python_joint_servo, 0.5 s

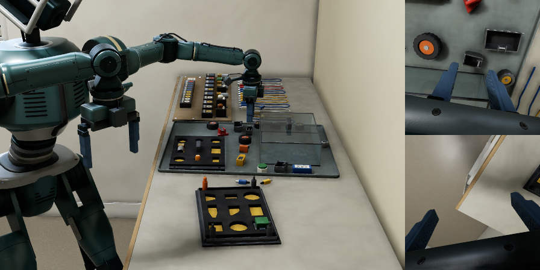R joints 111 22 -92 87 -71 97 -114, 465 -64 269, 0 0 -100, 0 100 0, 110. L joints 94 114 -101 70 90 -82 -8, 140 743 73, 0 1 -100, -59 80 1, 43. Torso joints 357. Base. Camera 1443 -708 772, -68 63 -37, 68 73 0
right.servo_j([1.933, 0.387, -1.607, 1.521, -1.239, 1.687, -1.994])
right.gripper.move(0.110)
left.servo_j([1.647, 1.991, -1.768, 1.216, 1.579, -1.437, -0.136])
left.gripper.move(0.043)
torso.move(0.357)
base.move(0.000, 0.000, 0.000)

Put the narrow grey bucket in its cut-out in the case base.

left.servo_j([1.676, 1.963, -1.937, 1.171, 1.642, -1.305, -0.158])
